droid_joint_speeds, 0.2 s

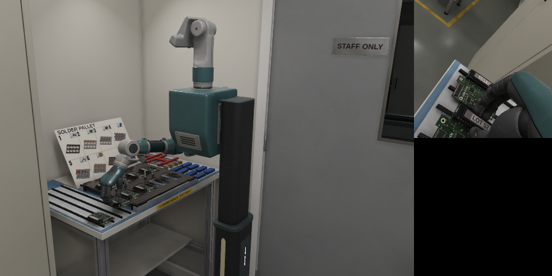R joints 44 19 -73 104 56 -62 -15, 375 152 59, 0 0 -100, 2 100 0, 16, tips 15 31 125, 24 62 125, 6 62 126, -10 40 60, -21 40 54. Torso joints 808. Base. Camera -653 1017 669, 54 -80 -26, -83 -56 2

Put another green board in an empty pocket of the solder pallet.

[0.06, 0.42, 0.16, 0.33, 0.29, -0.08, -0.13, 0.99, 0.000, 0.000, 0.000, 0.000, 0.000, 0.000, 0.000, 0.000, 0.000, 0.000, 0.002, -0.006, 0.000, 0.000, -0.007, 0.000, 0.000, 0.000, 0.00]
